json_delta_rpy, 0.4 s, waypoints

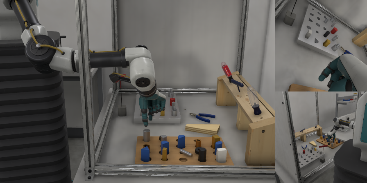R 431 -455 869, 0 0 -100, 55 84 0, 21, tips 15 22 124, 15 71 125, 7 44 74, -10 40 66, -21 39 60. Base. Camera 170 -1442 1315, 21 92 -32, 97 -22 -1

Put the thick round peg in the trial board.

{"arm": {"position": {"x": -4.8, "y": -10.5, "z": -15.0}, "rotation": {"roll": 0.1, "pitch": 0.0, "yaw": 0.5}, "thumb": {"thumb_x": 0.1, "thumb_y": -0.1, "thumb_z": 0.0}, "index": {"index_x": 0.0, "index_y": 0.1, "index_z": 0.0}, "middle": {"middle_x": 0.0, "middle_y": 0.0, "middle_z": 0.1}, "ring": {"ring_x": 0.0, "ring_y": 0.0, "ring_z": -0.5}, "little": {"little_x": 0.2, "little_y": 0.0, "little_z": 0.0}}, "base": {"forward": -0.2, "left": -0.1, "turn_left": 0.0}}
